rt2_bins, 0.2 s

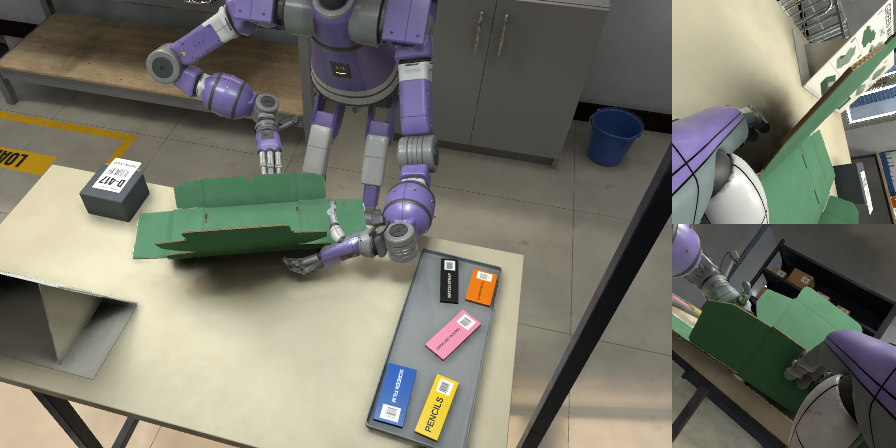R 347 -91 812, 62 25 -74, 69 28 67, 96, tips 15 -12 123, 21 106 124, 4 106 125, -13 107 121. L 556 61 889, -47 -88 4, -79 43 44, 96, tips 15 36 106, 22 -130 107, 4 -131 108, -12 -131 104. Base. Camera 1414 398 1916, -64 -20 -74, -28 96 -2

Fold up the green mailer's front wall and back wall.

0 136 138 129 129 129 120 0 128 128 128 128 128 128 128 128 128 128 128 128 131 129 124 127 131 127 0 128 128 128 128 128 128 128 128 128 128 128 128 128 128 128
